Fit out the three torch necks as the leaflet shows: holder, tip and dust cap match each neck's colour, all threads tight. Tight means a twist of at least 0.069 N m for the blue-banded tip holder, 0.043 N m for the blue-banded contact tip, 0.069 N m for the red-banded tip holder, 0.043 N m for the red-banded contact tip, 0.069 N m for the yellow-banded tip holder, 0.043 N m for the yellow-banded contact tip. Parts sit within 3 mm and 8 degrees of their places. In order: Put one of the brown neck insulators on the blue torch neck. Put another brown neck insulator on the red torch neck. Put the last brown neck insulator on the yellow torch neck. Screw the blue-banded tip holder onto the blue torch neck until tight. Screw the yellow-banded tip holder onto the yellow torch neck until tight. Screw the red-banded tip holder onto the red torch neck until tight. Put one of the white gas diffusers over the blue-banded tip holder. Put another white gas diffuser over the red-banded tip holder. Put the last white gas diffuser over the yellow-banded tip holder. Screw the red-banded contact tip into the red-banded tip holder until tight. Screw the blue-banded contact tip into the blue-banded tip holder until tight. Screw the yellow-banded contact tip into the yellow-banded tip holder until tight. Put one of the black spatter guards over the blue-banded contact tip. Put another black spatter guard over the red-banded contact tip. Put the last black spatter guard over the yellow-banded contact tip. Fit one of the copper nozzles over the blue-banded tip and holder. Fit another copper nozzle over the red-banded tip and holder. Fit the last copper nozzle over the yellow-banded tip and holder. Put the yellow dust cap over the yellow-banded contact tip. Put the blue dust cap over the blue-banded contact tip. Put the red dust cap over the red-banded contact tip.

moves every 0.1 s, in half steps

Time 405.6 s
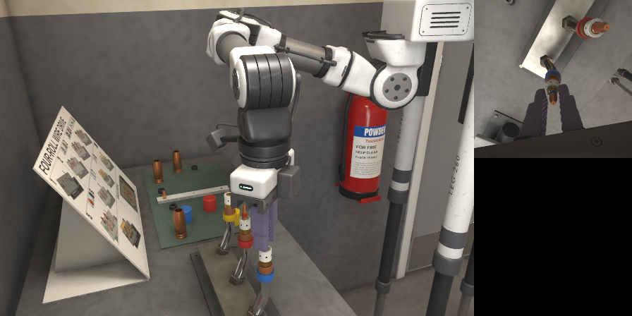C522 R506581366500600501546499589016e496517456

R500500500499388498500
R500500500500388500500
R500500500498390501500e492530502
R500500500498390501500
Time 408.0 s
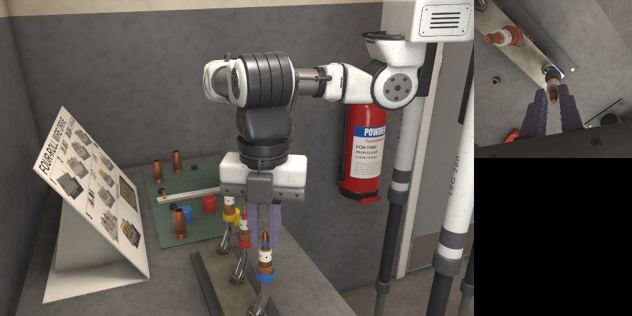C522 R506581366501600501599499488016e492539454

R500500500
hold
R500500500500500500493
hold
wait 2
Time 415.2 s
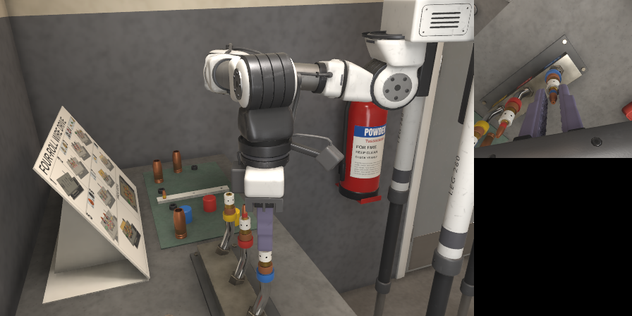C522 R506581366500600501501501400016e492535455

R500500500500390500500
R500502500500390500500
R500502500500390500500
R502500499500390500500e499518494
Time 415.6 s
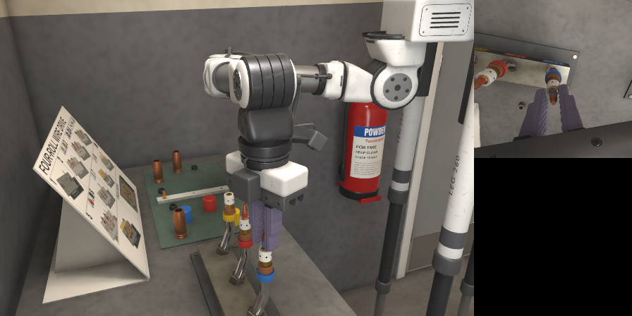C522 R506581366500600500574500433016e492537455

R502498499500390500500
R500500500500396500500
R500500500500434500500
R500500500
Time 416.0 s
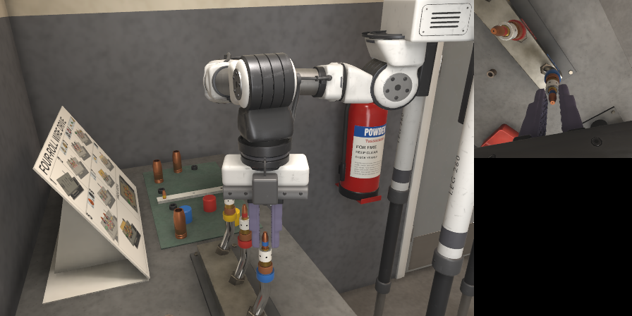C522 R506581366501600500600499496016e492539454

hold
R500500500500500500493
hold
hold
hold
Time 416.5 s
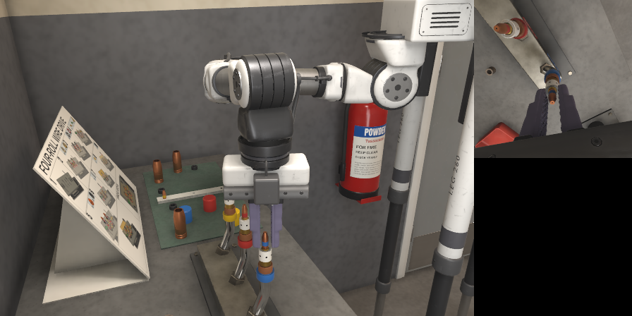C522 R506581366500600500600500497010e492539454

R500500500500500500496
hold
R500500500500500500497
R500500500500500500497
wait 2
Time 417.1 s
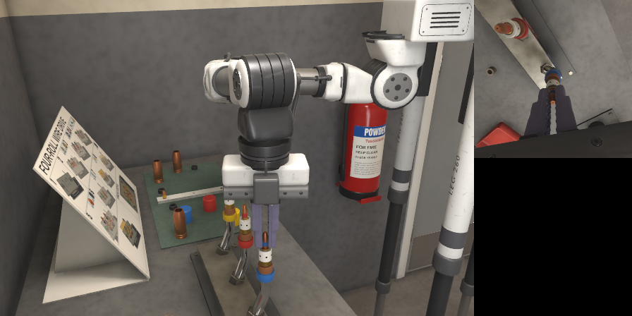C522 R506581366500600500600500497008e492539454

R500500500500546500500
R500500500500592500500
R500500500500610500500
R500500500502610499500
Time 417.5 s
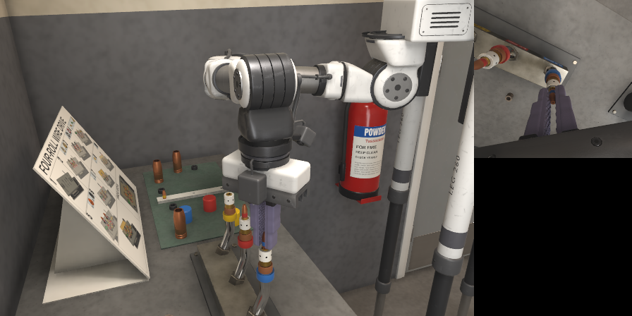C522 R506581366500600501578500437008e492537454

R500500500502610499500
R500500500500610500500
R500500500500610500500e501492502
R500500500500610500500
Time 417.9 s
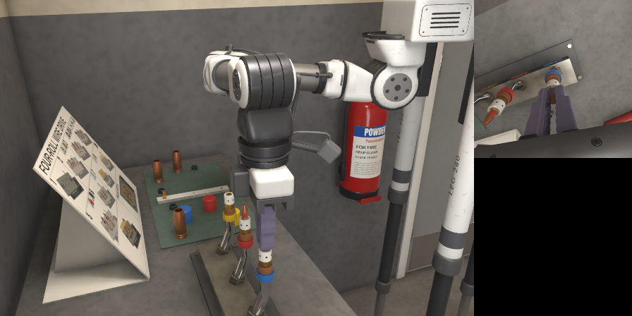C522 R506581366501600501507501400008e492535455

R500500500500612500500
R500500500500612500500
R500500500500610500500
R500500500500610500500
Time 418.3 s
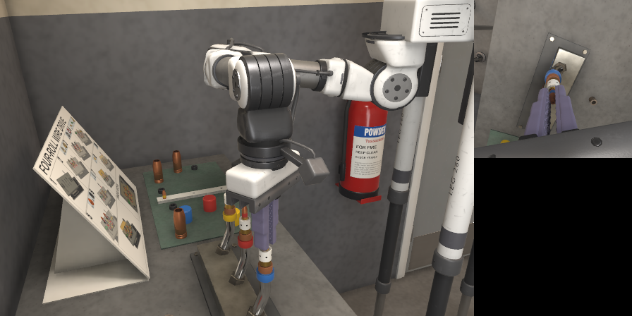C522 R506581366501600501431501428008e493532455

R500500500500610500500e502488499
R500500500501610502500
R500500500500610500500
R500500500500610500500
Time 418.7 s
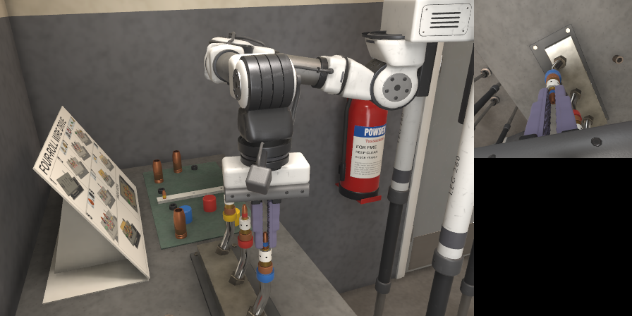C522 R506581366500600500400500492008e493528456

R500500500502610499500
R500500500502610499500
R500500500500612500500
R500500500500612500500
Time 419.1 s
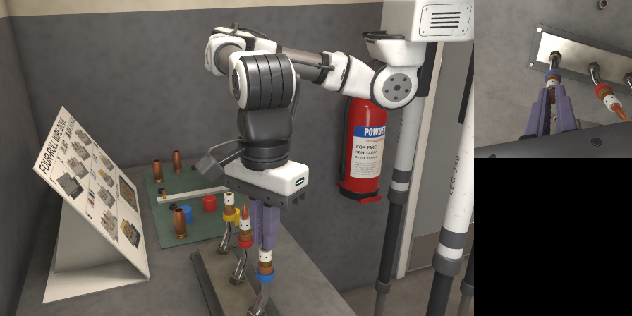C522 R506581366501600500434500575008e494524456

R500500500500610500500e504482500
R500500500501610502500
R500500500500610500500
R500500500500610500500
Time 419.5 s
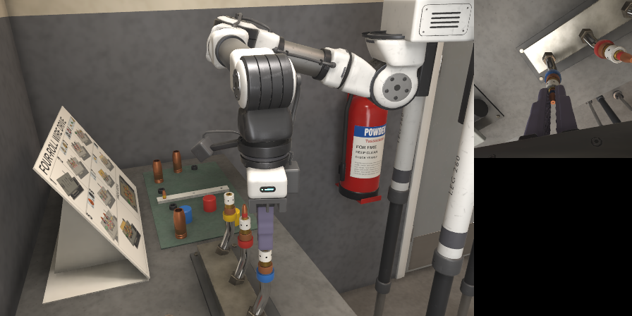C522 R506581366500600500511500599008e495519456

R500500500502610499500
R500500500502610499500
R500500500500610500500
R500500500501602502510
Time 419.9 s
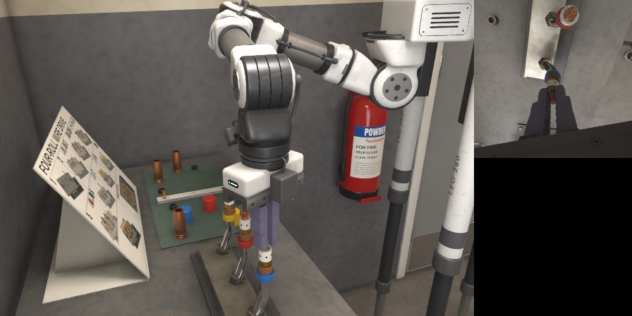C522 R506581366500600500574499567008e497513456

R500500500500564500508
R500500500500524500500
hold
hold
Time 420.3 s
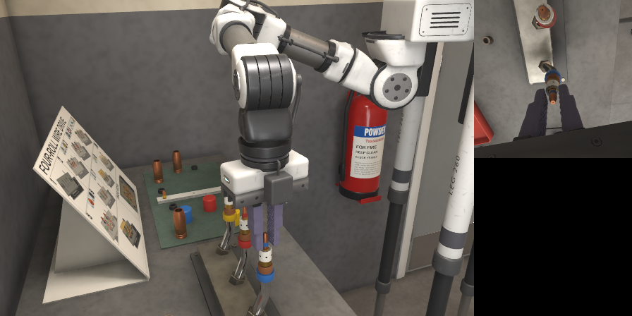C522 R506581366500600501590500543016e499510455

hold
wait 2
R500500500500454500500
R500500500500408500500e487532501
R500500500500390500500
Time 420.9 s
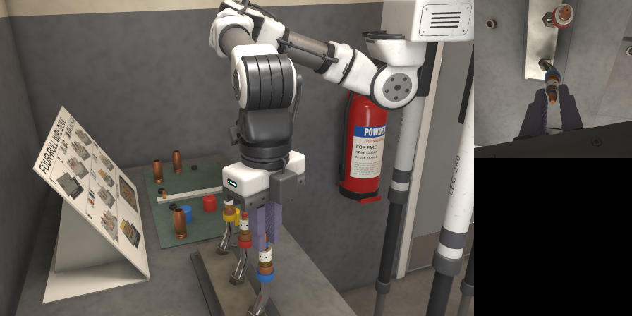C522 R506581366500600501571500570016e497513456

R500502500500390500500
R500500500500390500500
R500500500500390500500
R499500498500390500500
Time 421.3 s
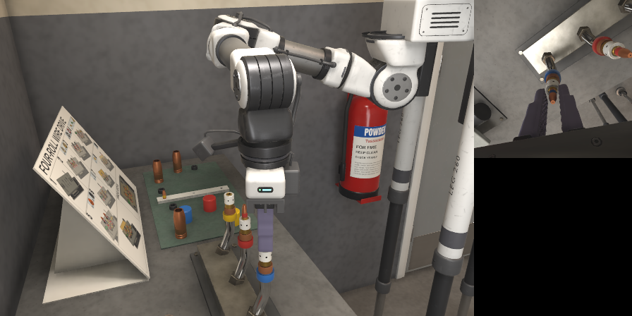C522 R506581366500600501496499600016e495519456

R500500500500390500500
R500500500500390500500e493530499
R500500500500390500500
R500502500500388500500
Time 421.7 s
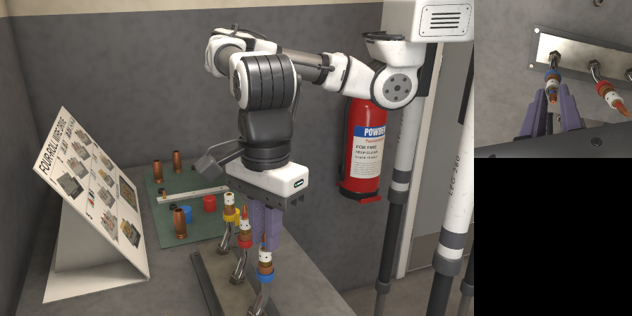C522 R506581366500600501431500572016e494525456

R500500500500388500500
R500500500499390498500
R500500500500390500500
R500500500500390500500
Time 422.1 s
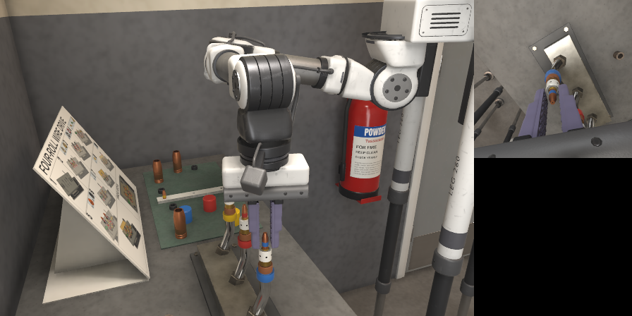C522 R506581366500600501401500487016e493529455

R502500499500390500500
R500500500500390500500
R500500500500390500500e496524497
R500500500500390500500
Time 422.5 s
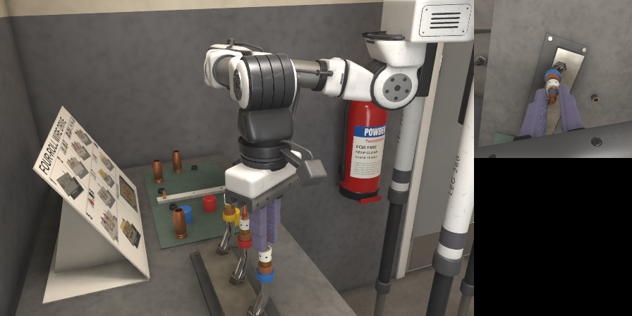C522 R506581366500600501434501425016e492533455

R500502500500388500500
R499500498500388500500
R500500500500390500500
R500502500500390500500
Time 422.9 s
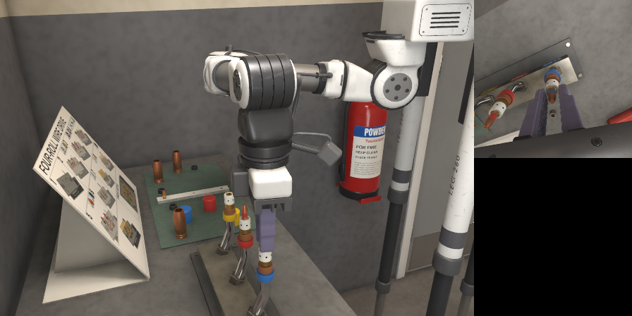C522 R506581366500600500522500402016e492535455

R500502500500390500500
R500500500500390500500e499518494
R500498500500390500500
R500500500500390500500
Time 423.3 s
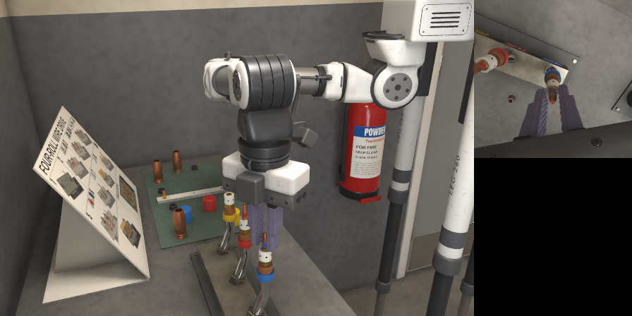C522 R506581366500600500587500450016e492539454

R500500500500396500500
R500500500500434500500
hold
hold
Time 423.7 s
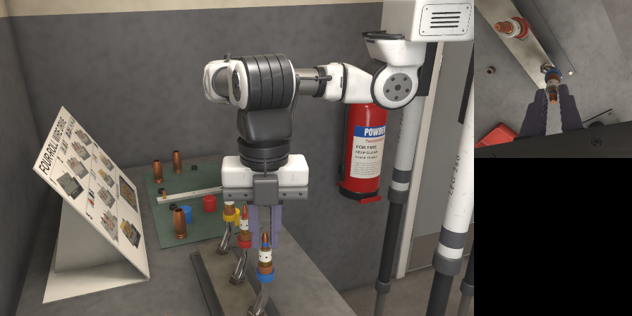C522 R506581366501600500600499498016e492539454

R500500500500500500493
hold
hold
hold
R500500500500502500497
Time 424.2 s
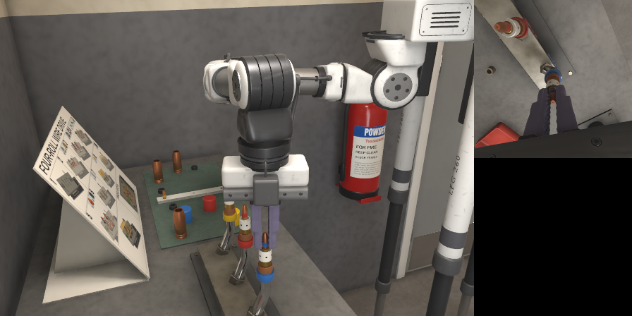C522 R506581366501600500600499498009e492539454

hold
R500500500500500500497
R500500500500500500497
R500500500500500500497
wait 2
R500500500500546500500
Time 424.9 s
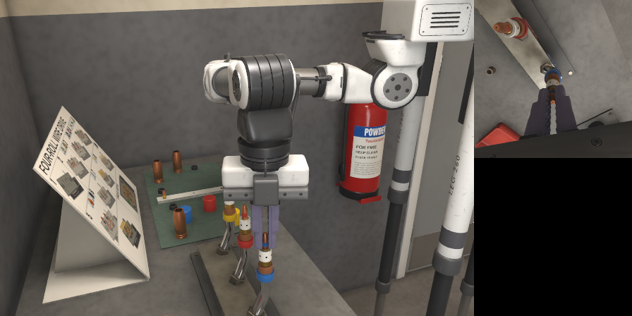C522 R506581366501600500600499497008e492539454

R500500500500592500500
R500500500502608499500
R500500500502610499500
R500500500500610500500e501496497
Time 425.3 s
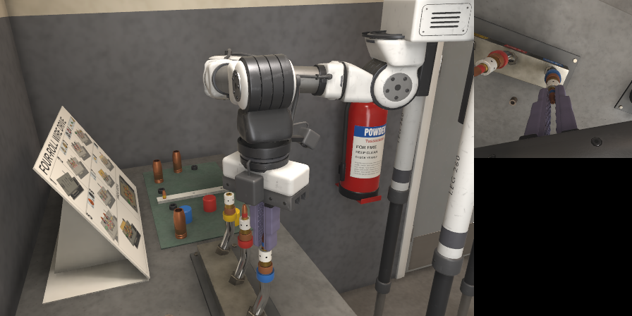C522 R506581366500600501571500430008e492537454

R500500500500610500500
R500500500500610500500
R499500498500610500500
R499500498500612500500
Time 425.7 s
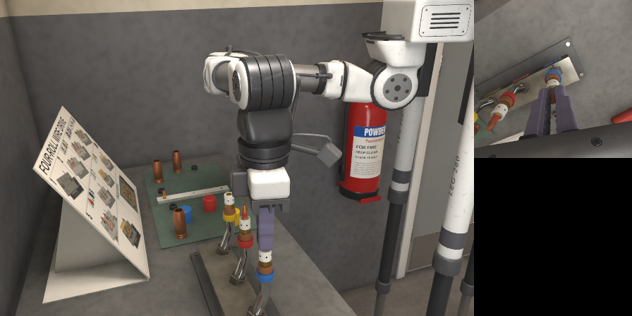C522 R506581366500600501507501400008e492535455

R499500498500612500500
R499500498500610500500
R501500497500610500500
R501500497500610500500
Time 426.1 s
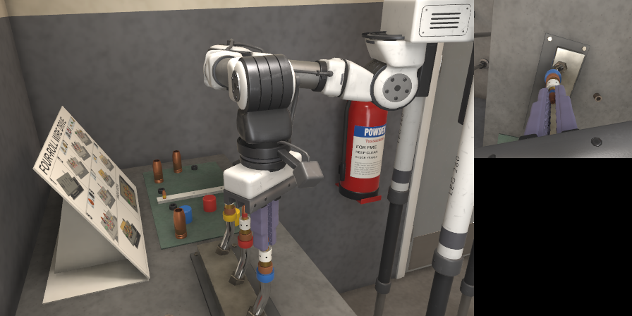C522 R506581366501600501431501428008e493532455

R499500498500610500500
R499500498501610502500e502488499
R499500498501610502500
R499500498500610500500
